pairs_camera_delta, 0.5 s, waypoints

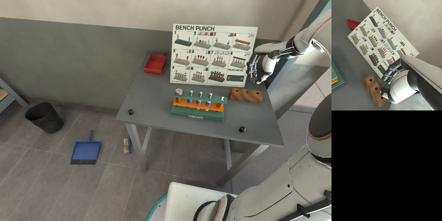R 402 -150 690, 8 61 78, -20 -76 62, 22, tips 22 44 176, 34 85 178, 8 89 178, -14 61 80, -31 59 72. Base. Camera 597, 0 -63 -78

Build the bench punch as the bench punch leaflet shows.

position x=-68 y=+22 z=-35 rotation rx=-0.4 ry=-21.8 rz=-25.0 grip=-15 thumb thumb_x=+0 thumb_y=+11 thumb_z=-3 index index_x=-1 index_y=-4 index_z=-1 middle middle_x=+0 middle_y=-6 middle_z=-2 ring ring_x=+0 ring_y=+0 ring_z=+0 little little_x=+1 little_y=+0 little_z=+0 | base forward=+0 left=+0 turn_left=+0.0
